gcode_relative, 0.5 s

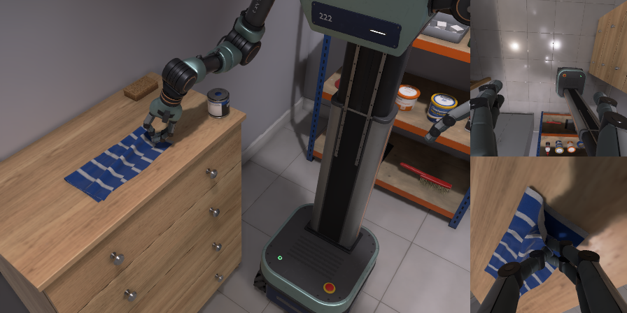R 451 -415 49, 21 -36 -91, -62 67 -40, 0, tips 0 -3 146, 12 6 148, -12 4 147. L 411 362 377, 0 0 -100, 0 -100 0, 126, tips 0 75 145, 12 -74 147, -12 -74 147. Camera 1059 356 854, -58 -45 -68, -60 80 -1

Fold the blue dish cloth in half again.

T1 G91 G1 X-14.3 Y6.3 Z-1.8 A-9.0 B-6.2 C17.1 S0.0
